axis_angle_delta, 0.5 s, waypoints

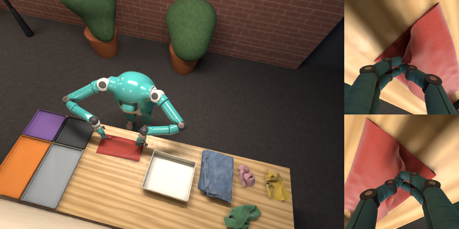R 408 -166 854, 19 20 -96, -72 -63 -28, 0, tips 0 -6 145, 12 4 147, -12 5 147. L 399 162 855, 19 -21 -96, 72 -64 28, 0, tips 0 4 145, 12 -6 145, -12 -7 147. Base. Camera 920 493 2483, -48 -6 -87, -22 97 5

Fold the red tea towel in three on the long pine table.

right position: -1.0 0.0 -1.6; rotation: -0.69 0.65 0.30 5.3; thumb: 0.0 2.4 -1.5; index: 0.0 -2.0 -1.1; middle: 0.0 -2.1 -1.1
left position: -0.4 -0.2 -1.8; rotation: 0.71 0.64 -0.29 5.3; thumb: 0.0 -2.4 -1.5; index: 0.0 1.7 -0.9; middle: 0.0 2.2 -1.2
base: 0.0 0.0 0.0
